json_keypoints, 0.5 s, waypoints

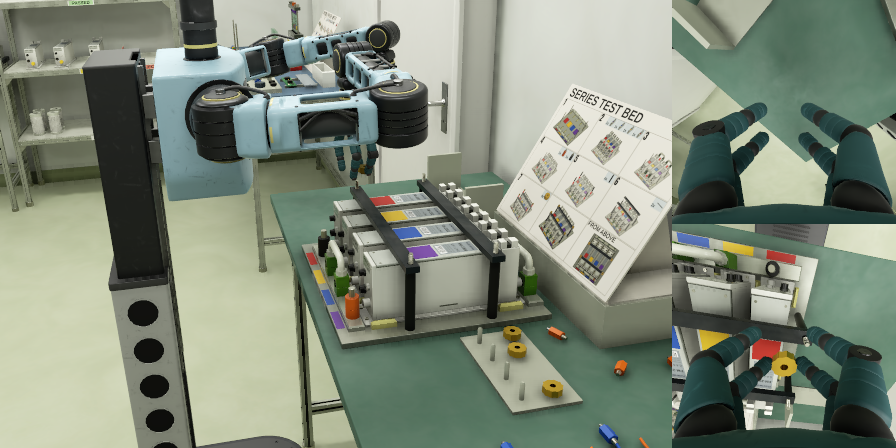R 343 19 195, 0 -1 -100, -17 99 -1, 45, tips 19 -30 131, 19 31 131, -19 20 130, -19 -20 130. L 480 310 197, -1 2 -100, -67 -74 -1, 33, tips 19 25 131, 19 -25 131, -19 -25 132, -19 25 131. Base. Camera 30 -1315 645, 18 90 -39, 98 -21 -3
{"right": {"points": [343.0, 20.6, 315.3, 348.6, -12.9, 195.7, 337.8, 51.4, 194.9], "thumb": [18.9, -30.5, 131.3], "index": [18.6, 30.9, 130.9], "middle": [-18.6, 20.0, 130.4], "ring": [-18.6, -19.8, 130.3]}, "left": {"points": [481.6, 306.6, 316.5, 462.4, 289.9, 196.2, 498.2, 329.3, 196.8], "thumb": [18.7, 24.6, 130.9], "index": [18.6, -24.8, 130.7], "middle": [-18.6, -24.8, 131.5], "ring": [-18.6, 24.6, 131.1]}, "base": [0.0, 0.0, 0.000]}

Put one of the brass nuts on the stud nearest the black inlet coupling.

{"right": {"points": [332.9, 49.7, 317.4, 341.6, 18.0, 197.4, 324.9, 81.2, 197.3], "thumb": [18.9, -30.6, 131.3], "index": [18.6, 31.2, 131.0], "middle": [-18.6, 3.3, 124.4], "ring": [-18.6, -3.3, 124.4]}, "left": {"points": [481.5, 306.1, 316.6, 462.2, 289.2, 196.4, 498.3, 329.0, 197.0], "thumb": [18.7, 25.0, 130.9], "index": [18.6, -24.9, 130.6], "middle": [-18.6, -25.3, 131.6], "ring": [-18.6, 24.5, 131.0]}}
